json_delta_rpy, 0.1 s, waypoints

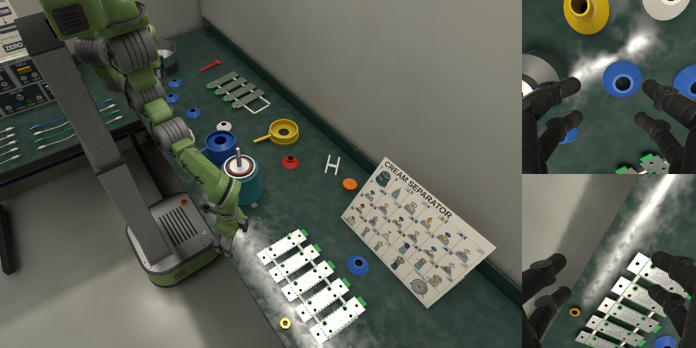R 96 -642 987, 0 0 -100, 86 51 0, 79, tips 19 -47 147, 18 48 147, -18 48 147, -18 -48 147. L 280 387 918, 1 0 -100, 53 85 0, 57, tips 18 39 147, 18 -35 147, -18 -35 147, -18 35 147. Base. Camera -102 -1126 1919, 35 54 -77, 83 -56 -2

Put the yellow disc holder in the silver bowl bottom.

{"right": {"position": {"x": -0.7, "y": 0.6, "z": -0.5}, "thumb": {"thumb_x": 0.0, "thumb_y": 0.2, "thumb_z": 0.0}, "index": {"index_x": 0.0, "index_y": -0.1, "index_z": 0.1}, "middle": {"middle_x": 0.0, "middle_y": 0.6, "middle_z": -0.1}, "ring": {"ring_x": 0.0, "ring_y": 0.3, "ring_z": 0.0}}, "left": {"position": {"x": -44.3, "y": 6.1, "z": -20.0}, "rotation": {"roll": 0.4, "pitch": 0.5, "yaw": 7.0}, "grip": 0.40, "thumb": {"thumb_x": 0.0, "thumb_y": -3.7, "thumb_z": 0.0}, "index": {"index_x": 0.0, "index_y": 1.5, "index_z": -0.2}, "middle": {"middle_x": 0.0, "middle_y": 1.6, "middle_z": 0.0}, "ring": {"ring_x": 0.0, "ring_y": -1.6, "ring_z": 0.0}}, "base": {"forward": -0.3, "left": 0.7, "turn_left": 0.0}}
